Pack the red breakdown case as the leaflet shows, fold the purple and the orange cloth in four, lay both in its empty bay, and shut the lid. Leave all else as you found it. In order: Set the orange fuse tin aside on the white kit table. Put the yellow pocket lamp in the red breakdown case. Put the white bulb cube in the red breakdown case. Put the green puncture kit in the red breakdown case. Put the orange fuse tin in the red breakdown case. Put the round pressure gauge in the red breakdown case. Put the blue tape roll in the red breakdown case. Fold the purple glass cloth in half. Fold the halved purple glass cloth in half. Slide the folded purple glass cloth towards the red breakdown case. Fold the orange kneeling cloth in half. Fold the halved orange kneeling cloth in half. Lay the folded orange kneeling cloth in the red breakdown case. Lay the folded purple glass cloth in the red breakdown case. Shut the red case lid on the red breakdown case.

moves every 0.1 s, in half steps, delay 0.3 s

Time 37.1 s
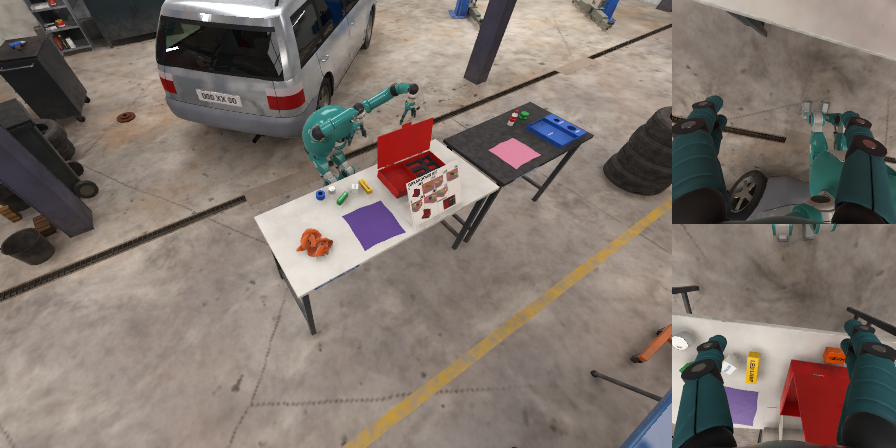C552 R532817686500600500574500567126t500425646i512574647m488574647e467786661 L632822756500600500426500432126t500575645i512426647m488426647e613797819

hold
R500496500 L500496500
R499488502e510506492 L499488502e500492500
R499478502e518504488 L499476502e499480502
R500468500e516494489 L500468500e496468502
R500458500498500499500e515484495 L498458499e496460500
R499450502e514476500 L498450499498500499500e495456497
R499448502e509468504 L500448500e494454498
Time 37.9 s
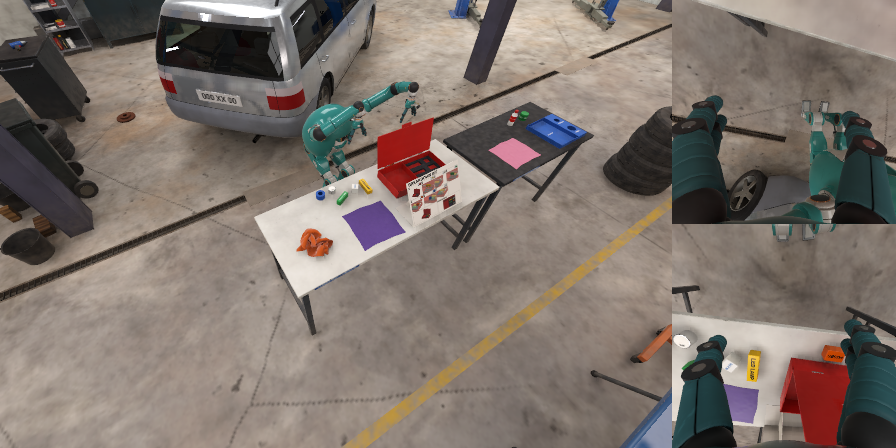C552 R532813686500600500574500567126t500425646i512574647m488574647e469787659 L632818756500600500426500432126t500575645i512426647m488426647e613795819

R500452500e504462505 L501452503e494454498
R500456500e500458507 L499454502e494454498
R500460500e497460505 L500460500e496458500
R500456500e496456507 L500456500e496456500
R499452502e495452508 L500452500e494454498
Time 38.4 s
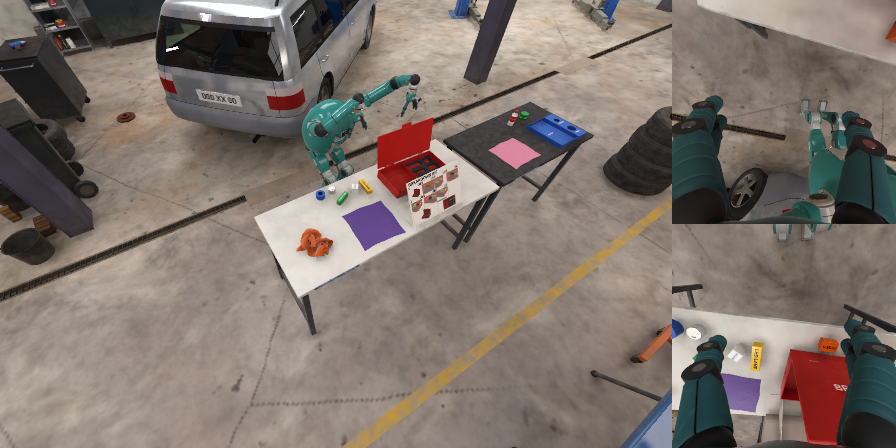C552 R532800686501600499574500567126t500425646i512574647m488574647e472779660 L632805756501600499426500432126t500575645i512426647m488426647e611784818

R499456502e495454508 L497456501e496456500
R499458502498500499500e496458507 L499458502e496460500
R500454500e495456508 L500454500e494456501
R498454499e495454508 L500452500498500499500e494454501
R499454502e493454510 L499454502e494456501
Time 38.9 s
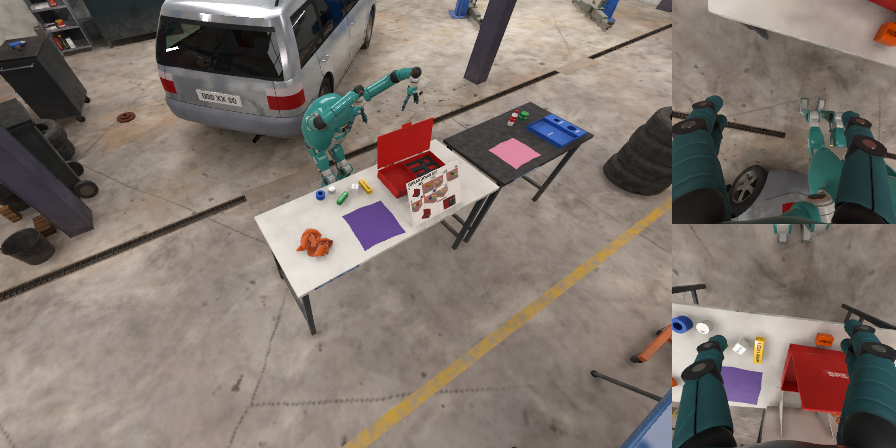C552 R532788687501600499574500567126t500425646i512574647m488574647e471767662 L631793756501600499426500432126t500575645i512426647m488426647e610771818

R499456502e495456511 L499456502e494458501
R499458502e495458511 L499460502e496458500
R499458502e493458510 L498460499e493458500
R500458500e493456515 L500458500e491456499
R500458500e494456517 L500456500e489456498
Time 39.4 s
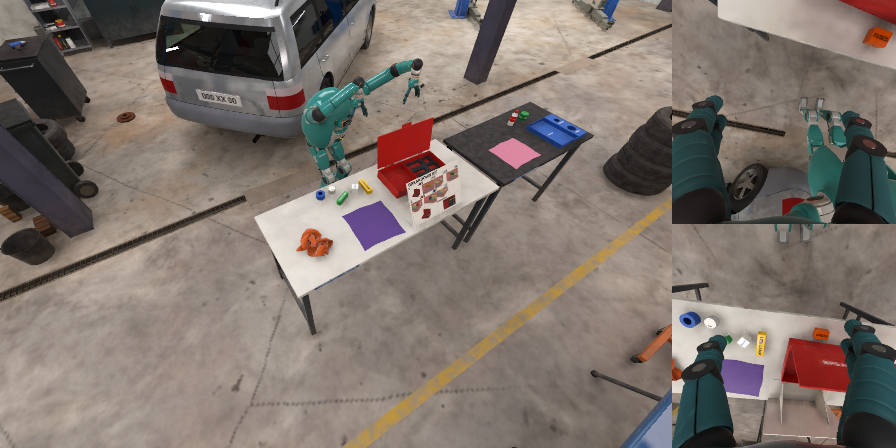C552 R532775687501600499574500567126t500425646i512574647m488574647e470755664 L631780757501600498426500432126t500575645i512426647m488426647e608759818

R501462498e492460519 L500462500e488458497
R502470497e491462521 L502472497e486460496
R503484495502500501500e491472521 L503486495502500501500e485472493
R504498493e497488512 L504500493503500502500e492488490
R505502496502500501500 L503504495e499500494
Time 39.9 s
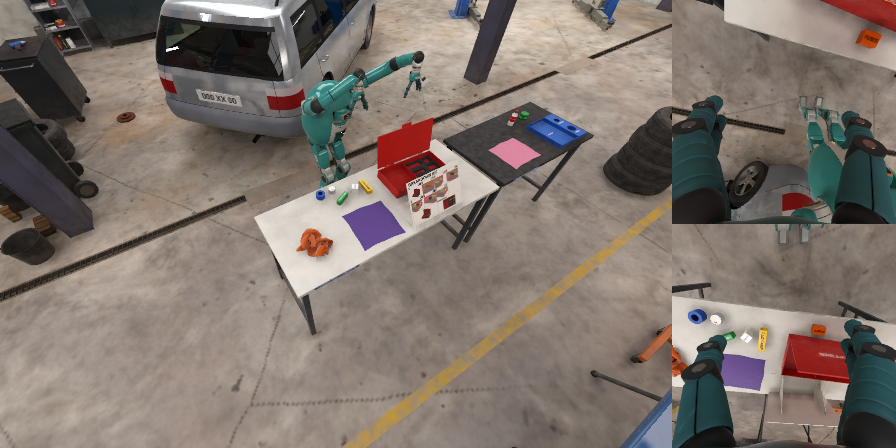C552 R532764687502600499574500567126t500425646i512574647m488574647e468743668 L631769757501600498426500432126t500575645i512426647m488426647e605747817

L504512498e505510496
R500496500 L502496501e502500501
R498488503
hold
B501501500
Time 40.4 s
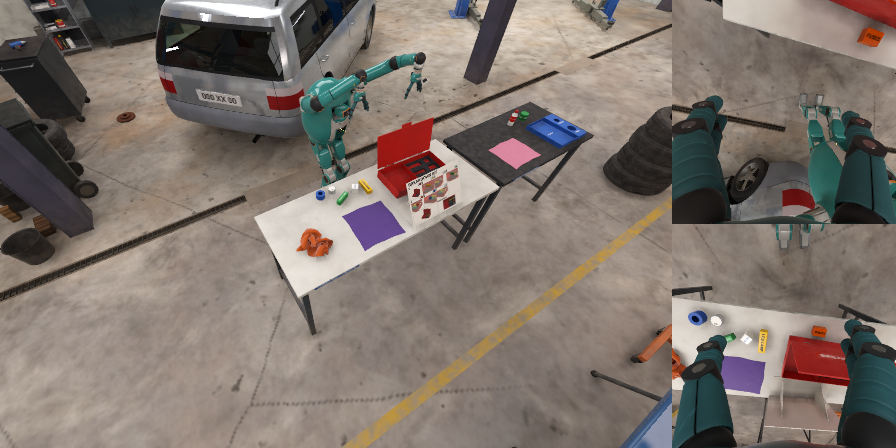C552 R533764685500600501574500567126t500425646i512574647m488574647e468741671 L633770755500600501426500432126t500575645i512426647m488426647e604745815

B507505500
B515512500
B524519501
B531525501
B537530501
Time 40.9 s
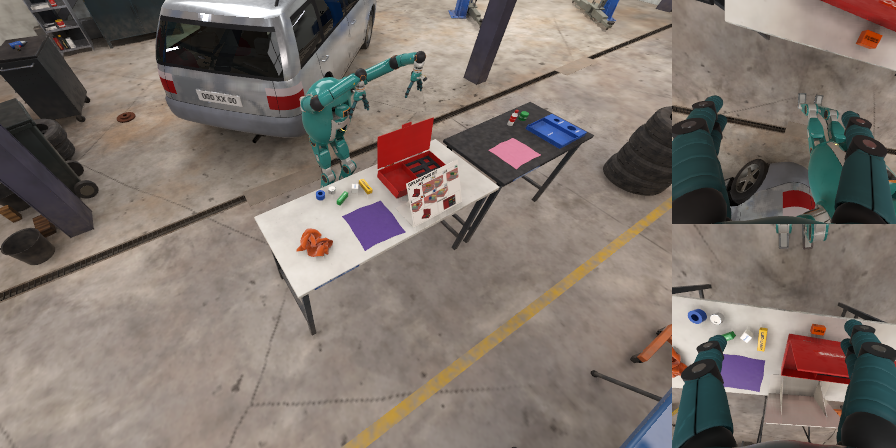C552 R534764685500600500574500567126t500425646i512574647m488574647e469740671 L634769755501600500426501432126t500575645i512426647m488426647e605744815

B540533500
B542534500
B542533501
B540531501
B535528501
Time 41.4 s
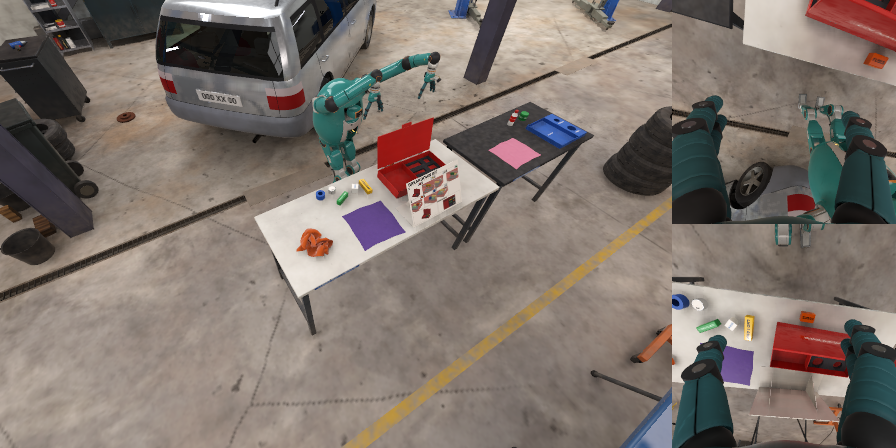C552 R559764682500600500574500567126t500425646i512574647m488574647e491740667 L658769752501600500427500432126t500575645i512426647m488426647e627744812

B529524500
B521518500
B513511500
hold
hold
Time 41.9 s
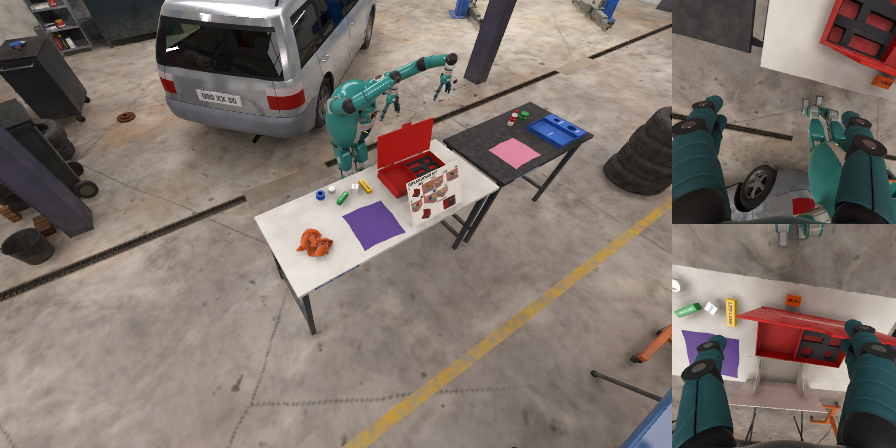C552 R584764678500600500574500567126t500425646i512574647m488574647e517740663 L683769748500600500427500432126t500575645i512426647m488426647e652744808

hold
hold
hold
hold
hold
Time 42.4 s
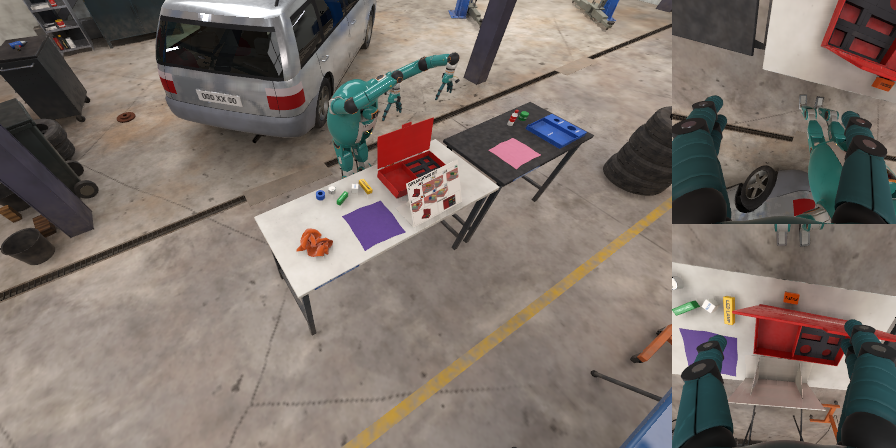C552 R585763678500600500574500567126t500425646i512574647m488574647e521740663 L684769748501600500427500432126t500575645i512426647m488426647e656744808

hold
R500500500 L500500500
Rt500494497i500506497m500506497
Rt500485491i500516492m500516492
Rt500477484i500524486m500524486
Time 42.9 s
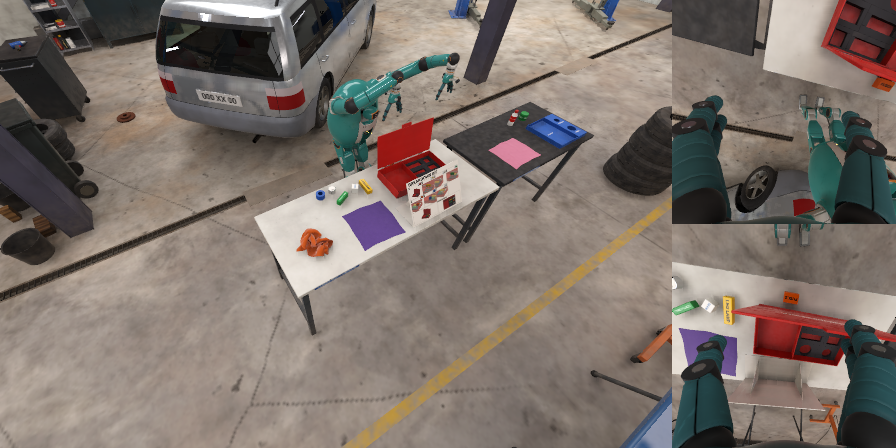C552 R586763678500600500574500567126t500425646i512574647m488574647e521740663 L685769748501600500427500432126t500575645i512426647m488426647e656744808

Rt500478482i500523484m500523484
Rt500485487i500516488m500516488
Ri500508493m500508493
hold
hold
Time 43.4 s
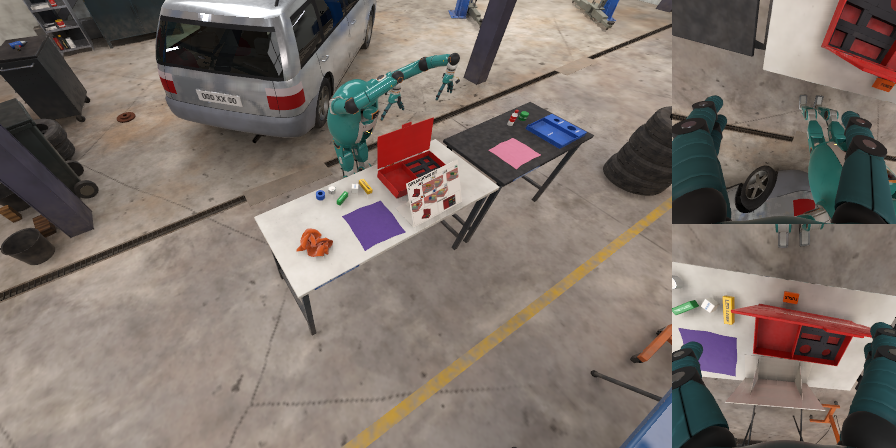C552 R586764678500600500574500567126t500402630i512597633m488597633e521740663 L685769748501600500427500432126t500575645i512426647m488426647e657744808

R492500476500510500500t500505504i500495503m500495503e481488500 L479516491497502498500t500495500i500505500m500505500e496498517
R483500446498524499500t500512510i500487508m500487508e463478502 L455534481494502494500t500488500i500512500m500512500e499498531
R472498418498536499500t500512510i500487508m500487508e450472503 L434550469491502492500t500488500i500512500m500512500e501508536
R469500401497542498500t500511509i500489507m500489507e451470506 L422562462488504490500t500490500i500511500m500511500e502512530
R467506393497548498500t500505503i500496502m500496502e457482503 L416570460486506489500t500493500i500511500m500511500
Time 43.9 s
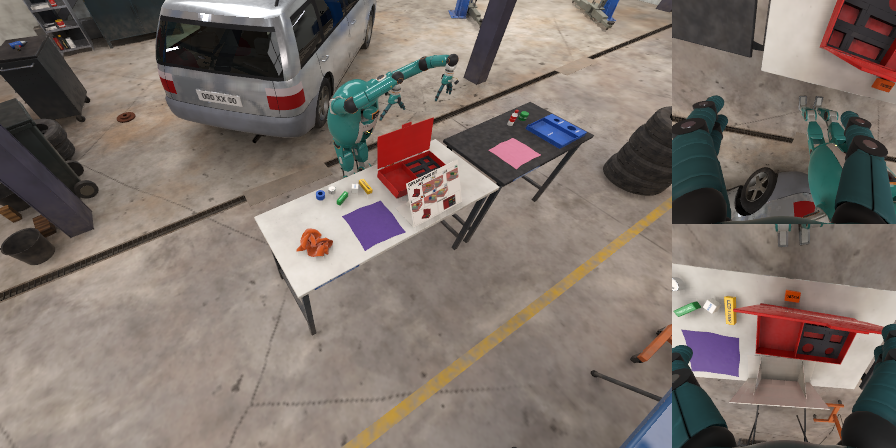C552 R585764674500600500577500563126t500400627i512599631m488599631e519739663 L683772746502600499426500433126t500572646i512429647m488429647e656744809

R464512393497552498500t500502501i500497502m500497502e467498495 L415570459485506490500t500494500i500504500m500504500
R461532401496554500500t500506503i500495503m500495503 L415570459487504491500t500495500i500504500m500504500
R458550411493556500500t500514507i500488506m500488506 L415568459485504490500t500496500i500499500m500499500
R457574430493556500500t500498499i500501500m500501500 L413570458485506490500t500498501i500507500m500507500
R458590447494556498500t500504503i500495503m500495503 L413570458485506490500t500501500i500502500m500502500
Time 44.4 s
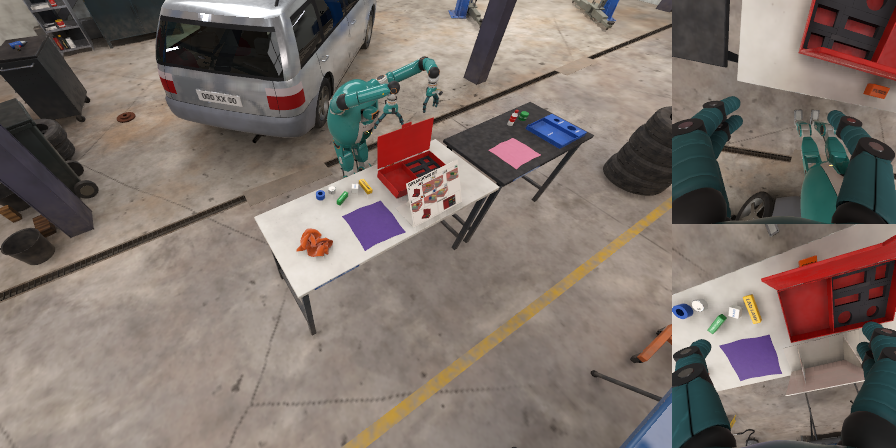C552 R577766647501600497597500525126t500412637i512587638m488587638e508734663 L661789735512598487423501436096t500558646i512444647m488444647e657747815

R461600465496552500500t500493497i500505498m500505498e451530483 L415570459485504490500t500498500i500503500m500503500
R461604475496550502500e457530486 L415572459485504490500t500489499i500507500m500507500
R464606479496548502500i500504498m500504498e464532486 L415572459485506490500t500498499i500501500m500501500
R464608479496548502500e468542484 L415572459487506491500t500494500i500505500m500505500
R464608479496548502500e471540486 L415570459485504490500t500504500i500497500m500497500e490536401
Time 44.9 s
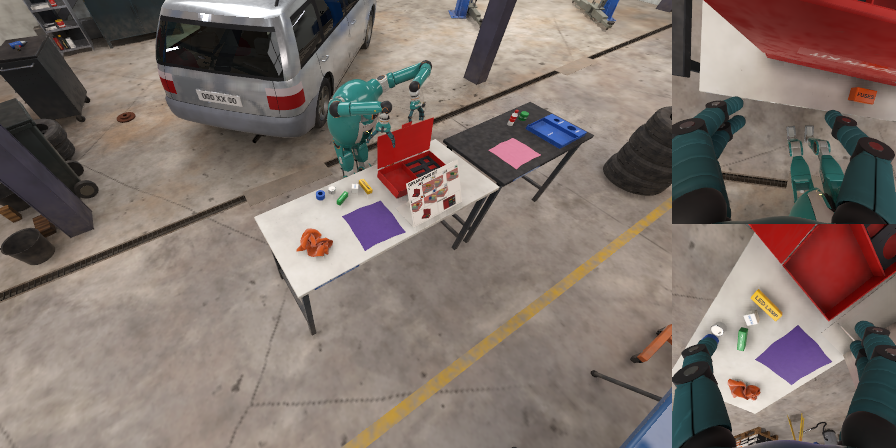C552 R566788631498600493597500474126t500416640i512583641m488583641e497742657 L638808723521594474421501439090t500555646i512448647m488448647e659750807

R464604479497546501500e478532490 L416568457484504492500e482542395
R463608481497548501500 L415574459484506492500
R464606479496548502500 L415572459485506490500
R465604480498546503500 L415568459485504490500
R469600482498542503500 L415570459484504492500
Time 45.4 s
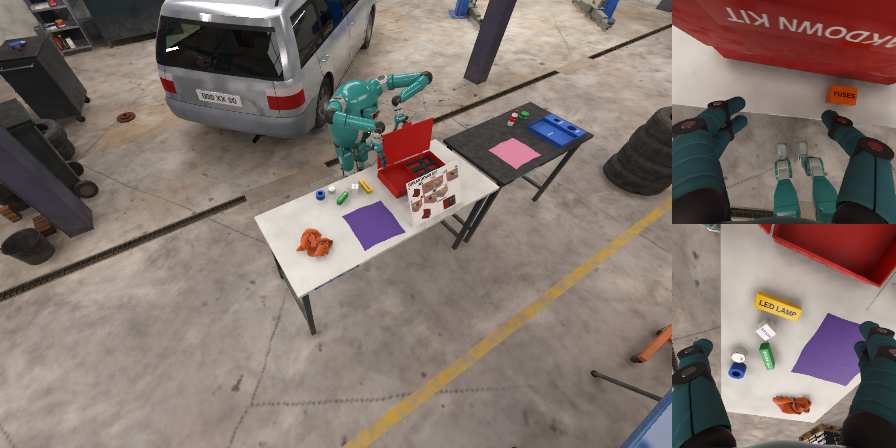C552 R556818625492599492576500435126t500413638i512586640m488586640e489752653 L615827711528587460418500443086t500552646i512449647m488449647e657757782

R479578489499528502500 L422566462484504492500
R492552495 L450542477
R498526499e503504499 L481514492497502498500
R502508501498500499500
R502500501
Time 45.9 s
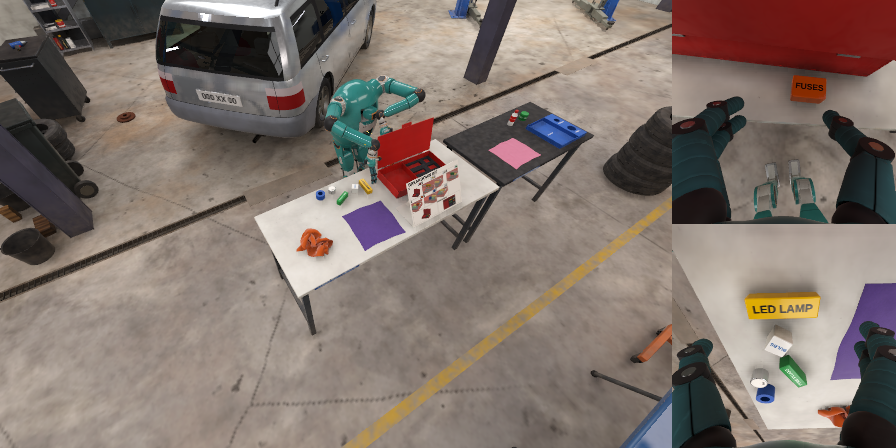C552 R548843621487599494548501413126t500413638i512586640m488586640e488762650 L594845700533579448415500447087t500553646i512449647m488449647e643774753

L502500501
hold
hold
L500514481498502499500
L498530463497504498500
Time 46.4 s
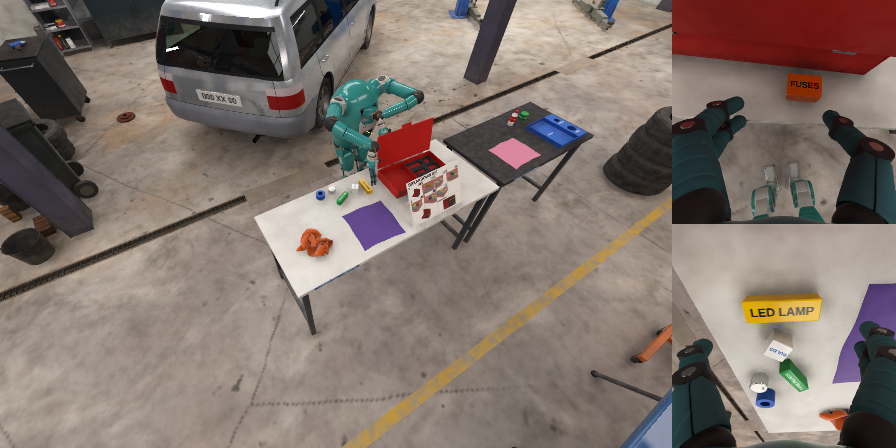C552 R548845621488599493548500412126t500413638i512586640m488586640e489763650 L593846700533578447415500447087t500553646i512449647m488449647e641776750

L497540450496504500500
L496542447494504498500
L498542448495506497500
L498542451495506497500
L499540461e484522487
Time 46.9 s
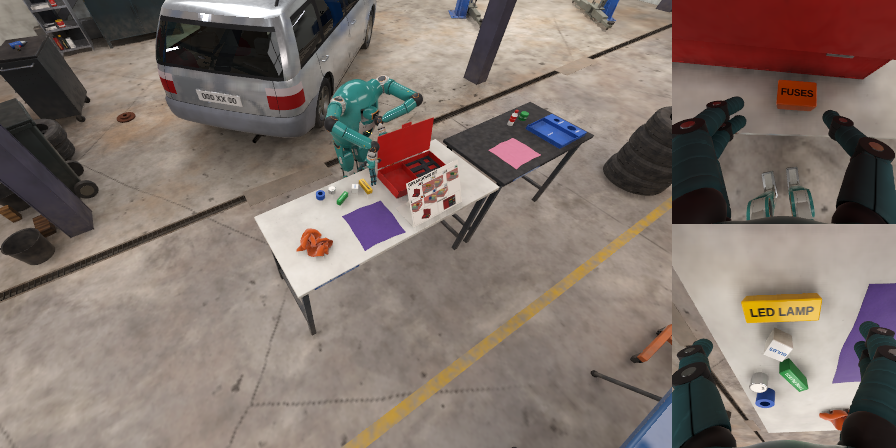C552 R548845621488599493548500412126t500413638i512586640m488586640e489763650 L593852691533577445414500449087t500553646i512449647m488449647e639779748

L503540473
L506536480
L506534487
L504520493
hold
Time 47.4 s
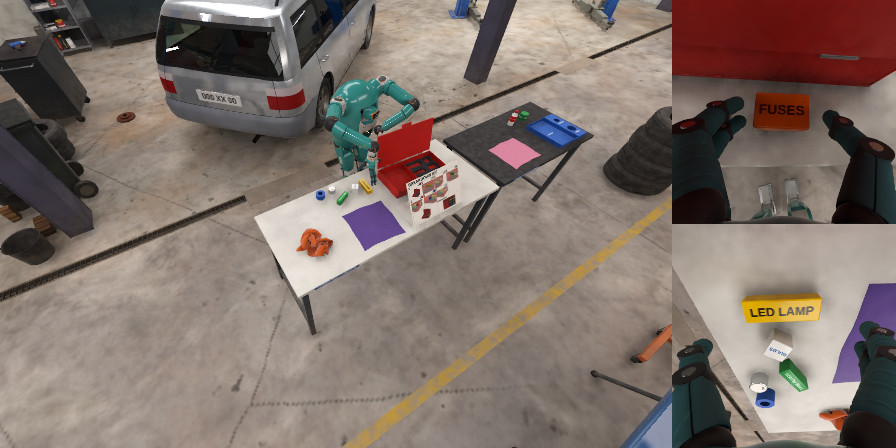C552 R548845621488599493548500412126t500413638i512586640m488586640e489763650 L593864681533574442412501452087t500553646i512449647m488449647e634787744

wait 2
Lt500489500i500507500m500507500
Lt500486500i500511500m500511500
Li500511500m500511500
Li500511500m500511500
Li500505500m500505500
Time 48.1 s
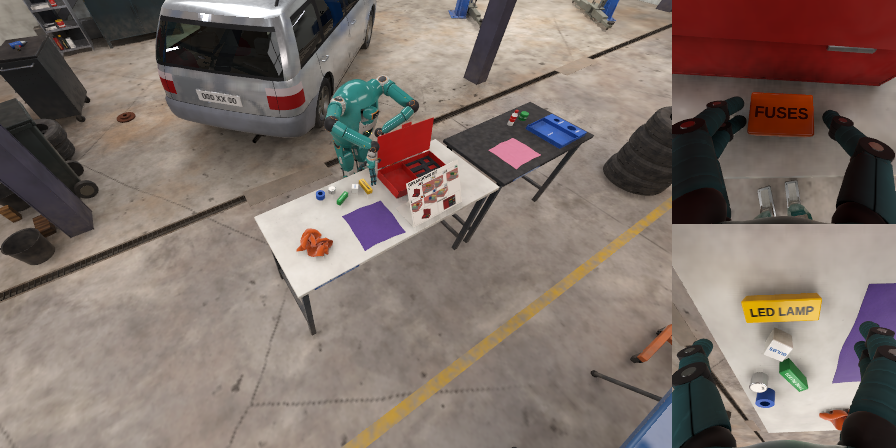C552 R548845621488599493548500412126t500413638i512586640m488586640e489763650 L594867679532574442412500452085t500552646i512449647m488449647e634790744

Lt500509500i500500499m500500499
Lt500501499i500503499m500503499
Lt500493499i500508499m500507499
Lt500482497i500516498m500516498
Lt500484498
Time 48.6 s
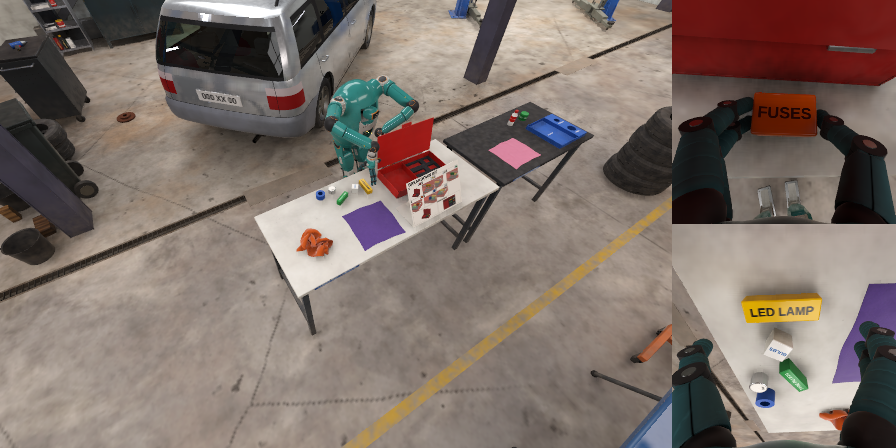C552 R548845621488599493548500412126t500413638i512586640m488586640e489763650 L594867679532574442412500452065t500542646i512460647m488460647e634790744

Lt500483498i500516498m500516498
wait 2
L498478503i500514498m500514498
L501456510
L524454522
L552470538
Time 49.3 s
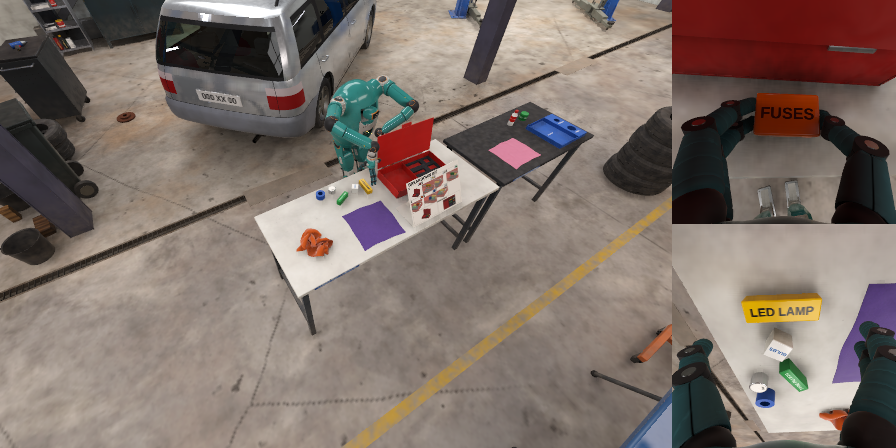C552 R548845621488599493548500412126t500413638i512586640m488586640e489763650 L594867679532574442412500452061t500542646i512465647m488465646e634790744

L577484550e565470561
L593494558e572472577
L598496561e571474589
L600500562500500500500e567478596
L598498561e558476602
